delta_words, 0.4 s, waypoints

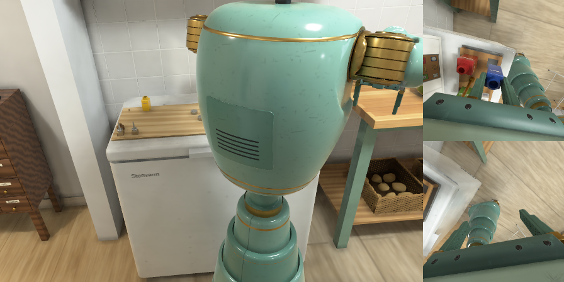R 518 474 953, 0 100 0, 81 0 -58, 110. L 383 520 1186, -1 100 0, 8 0 -100, 33. Base. Camera 673, -2 52 85, 100 4 0

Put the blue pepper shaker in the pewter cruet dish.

R right 0 L left 2 down 48 away 2 tipaway 0 close 33 B500500500
